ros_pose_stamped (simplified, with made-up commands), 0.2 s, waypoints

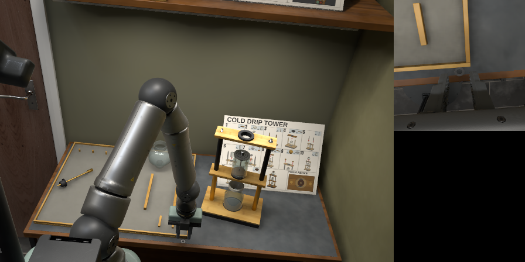R 325 -218 818, 0 0 -100, 0 -100 0, 27. Base. Camera -553 -210 1910, 81 -2 -59, 4 -100 8
pose: {position: {x: 0.3247, y: -0.2183, z: 0.8183}, orientation: {x: 1.000, y: -0.001, z: 0.001, w: 0.002}}
gripper: {position: 0.0274}
base: {forward: 0.0000, left: 0.0000, turn_left: 0.000}

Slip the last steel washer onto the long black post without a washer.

pose: {position: {x: 0.3246, y: -0.2183, z: 0.8073}, orientation: {x: 1.000, y: -0.003, z: 0.001, w: 0.002}}
gripper: {position: 0.0250}
base: {forward: 0.0000, left: 0.0001, turn_left: 0.000}
